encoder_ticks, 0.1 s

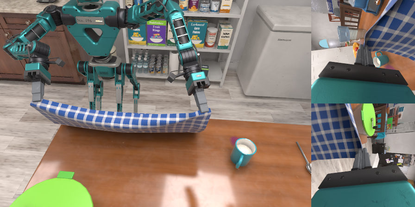R joints 77 18 -65 85 30 -66 141, 667 -22 273, 85 22 -48, 47 9 88, 2. L joints -48 140 1 63 137 -4 100, 667 576 273, 83 29 -48, -47 -10 -88, 2. Torso joints 133. Camera 1163 449 761, -72 -6 -69, -9 100 1
2923,2256,1307,3013,2391,1302,3652,2,1499,3640,2059,2762,3611,2007,3190,2,133

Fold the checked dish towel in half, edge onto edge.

2898,2248,1283,2977,2356,1352,3668,0,1423,3656,2070,2720,3622,2041,3208,0,133
